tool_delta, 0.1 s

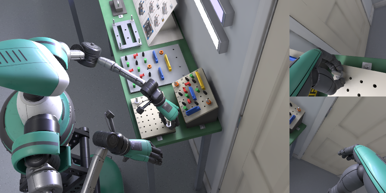R -69 1312 603, 0 100 0, 99 0 14, 96, tips 15 -12 123, 21 106 124, 4 106 125, -13 107 122, -28 104 102. L 35 1629 906, 0 100 0, -83 0 55, 15, tips 16 -31 124, 24 -61 126, 5 -61 125, -10 -41 58, -21 -40 53. Base. Camera 1652, -4 84 55, 100 4 0

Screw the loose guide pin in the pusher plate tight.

R500500500t500500500 L500501500501501550485t502473489i497516494m500514493r500500500l500500499 B500500500
